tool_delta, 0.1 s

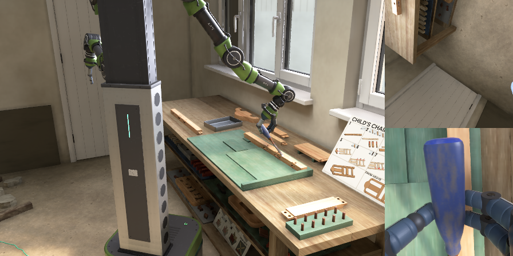R 367 659 1852, -14 94 31, 92 1 39, 22, tips 0 -19 145, 12 21 146, -12 19 145. L -580 394 2244, 24 81 53, -73 52 -44, 126, tips 0 75 145, 12 -74 147, -12 -74 147. Base. Camera 774, -1 32 95, 100 3 0

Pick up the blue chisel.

R485499495500501500485t500530485i500473487m500474489 L500500500 B500500500
